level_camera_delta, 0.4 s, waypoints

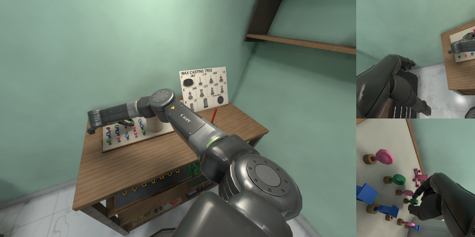R -247 493 532, 58 77 27, -34 -8 94, 6, tips 15 32 124, 16 62 126, 6 43 74, -10 40 66, -21 39 60. L -281 21 90, 0 100 -1, 75 0 -66, 96, tips 15 12 123, 21 -106 124, 4 -106 125, -13 -107 122, -28 -104 102. Head -49 37. Camera 531, 4 64 77, 100 -6 0

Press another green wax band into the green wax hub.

R500500501500499500494t500507500i501492500m500500500r500500500l500501499 L500500500
